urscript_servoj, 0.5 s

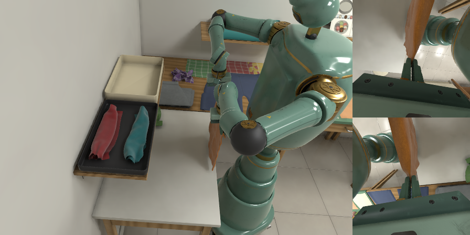R joints 91 38 -106 130 -119 90 -27, 281 -123 296, -14 4 -99, 99 1 -14, 4. L joints 92 39 -106 130 114 -89 27, 279 125 297, -14 -5 -99, -99 0 14, 5. Torso joints 497. Base. Camera 484 854 1028, 0 -74 -68, -100 -5 5
servoj([1.5901, 0.6684, -1.8438, 2.2605, -2.0767, 1.5701, -0.4645]) # right
rq_move(245) # right
servoj([1.5996, 0.6774, -1.8515, 2.2738, 1.9851, -1.5587, 0.4699]) # left
rq_move(244) # left
set_torso([0.497])
set_base([0.000, 0.000, 0.0000])

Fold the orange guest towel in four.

servoj([1.5015, 0.6561, -1.8866, 2.3160, -2.1287, 1.5431, -0.3796]) # right
servoj([1.5259, 0.6563, -1.9049, 2.3296, 1.9181, -1.5248, 0.5415]) # left
rq_move(245) # left
set_base([0.000, 0.000, 0.0001])
